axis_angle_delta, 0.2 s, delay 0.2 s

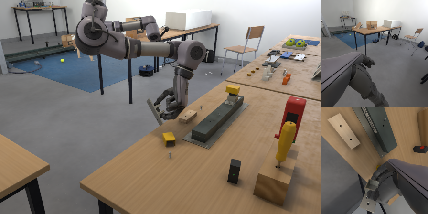R 186 -457 92, -79 17 -59, 43 -54 -72, 27, tips 16 25 124, 22 67 126, 5 67 125, -12 43 56, -28 40 51. L 361 326 103, 60 12 -79, 25 -97 4, 96, tips 15 12 123, 26 -105 124, 5 -106 125, -16 -106 122, -40 -102 103. Base. Camera 39 -1236 475, 17 89 -43, 98 -18 2

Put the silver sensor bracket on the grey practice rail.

right position: 5.1 0.4 0.0; rotation: -0.58 -0.34 -0.74 32.9; gripper: 1.2; thumb: 0.4 2.8 -0.9; index: -0.1 -1.6 -0.5; middle: 0.0 -1.1 -0.5; ring: 0.0 0.0 0.0; little: 0.0 0.0 0.0
left position: 0.0 0.0 0.0
base: 0.0 0.0 0.0
